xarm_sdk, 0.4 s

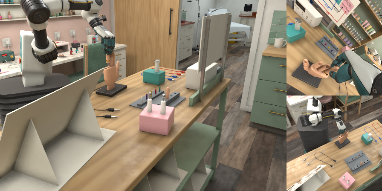R 344 -373 236, -6 -3 -100, 54 -84 -1, 9, tips 15 32 124, 22 57 126, 4 56 126, -13 50 121, -28 52 110. Base. Camera -127 -1580 503, 46 80 -38, 87 -50 1
arm.set_servo_cartesian([343.5, -373.4, 236.2, -179.5, 3.8, 32.6])
arm.set_gripper_position(84)
arm.move_thumb(14.7, 32.0, 124.1)
arm.move_index(22.0, 57.3, 126.1)
arm.move_middle(3.7, 55.6, 125.5)
arm.move_ring(-12.7, 49.6, 121.3)
arm.move_little(-27.8, 52.0, 109.6)
base.move(0.0, 0.0, 0.0)

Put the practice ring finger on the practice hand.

arm.set_servo_cartesian([345.8, -374.1, 225.7, -178.6, 3.1, 31.5])
arm.set_gripper_position(0)
arm.move_thumb(18.2, 53.3, 116.9)
arm.move_index(20.0, 40.2, 119.1)
arm.move_middle(4.3, 48.8, 122.4)
arm.move_little(-27.7, 52.0, 109.6)
base.move(-0.1, -0.1, 0.0)
